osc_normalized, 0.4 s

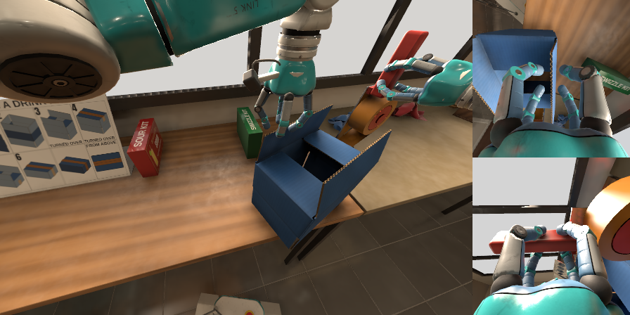R 595 -312 350, 84 54 -7, -42 56 -72, 27, tips 0 -19 123, 20 0 122, 0 21 123, -21 0 123. L 458 -54 283, 0 0 -100, 8 100 0, 37, tips 0 26 123, 25 0 123, 0 -25 123, -25 0 123. Base. Head 6 44. Camera 158 8 468, 72 8 -69, 10 -99 0

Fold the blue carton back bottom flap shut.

[0.000, 0.000, 0.000, 0.000, 0.000, 0.000, 0.80, 0.000, -0.006, 0.000, 0.000, 0.000, 0.000, 0.000, 0.000, 0.000, 0.000, 0.000, 0.000, -0.030, -0.004, -0.122, 0.000, 0.000, 0.000, 0.41, 0.000, 0.000, 0.000, 0.000, 0.000, 0.000, 0.000, 0.000, 0.000, 0.000, 0.000, 0.000, 0.000, 0.000, 0.000, 0.000, 0.000]
